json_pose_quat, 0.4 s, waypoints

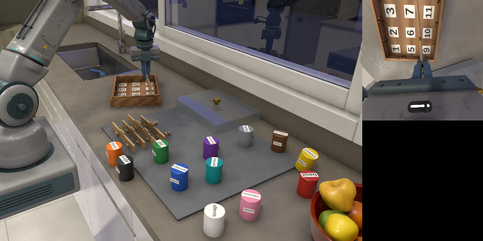R 587 265 120, 1 3 -100, 94 -33 0, 4. Base. Camera 12 -847 563, 49 74 -46, 83 -56 0
{"arm": {"position": [0.587, 0.265, 0.120], "rotation": [0.009, -0.816, -0.578, -0.013], "gripper": 0.004}, "base": [0.000, 0.000, 0.000]}

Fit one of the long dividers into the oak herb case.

{"arm": {"position": [0.619, 0.364, 0.096], "rotation": [0.013, -0.849, -0.527, -0.023], "gripper": 0.000}}
